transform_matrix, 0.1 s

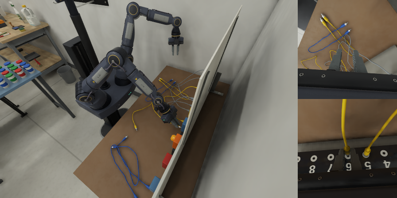R 637 -31 887, 64 -1 -77, 1 100 0, 12. L 379 464 1057, 17 -25 -95, 83 55 0, 25. Base. Camera 753 -469 1652, -39 53 -76, 85 53 -6
right matrix: -0.767 0.006 0.642 0.637 0.003 1.000 -0.006 -0.031 -0.642 -0.003 -0.767 0.887; gripper: 0.012
left matrix: -0.528 0.833 0.165 0.379 0.795 0.554 -0.248 0.464 -0.298 0.000 -0.954 1.057; gripper: 0.025
base: 0.000 0.000 0.000

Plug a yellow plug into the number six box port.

right matrix: -0.766 0.006 0.643 0.637 0.004 1.000 -0.006 -0.031 -0.643 -0.002 -0.766 0.887; gripper: 0.001
left matrix: -0.528 0.833 0.165 0.380 0.795 0.554 -0.248 0.464 -0.298 0.000 -0.955 1.057
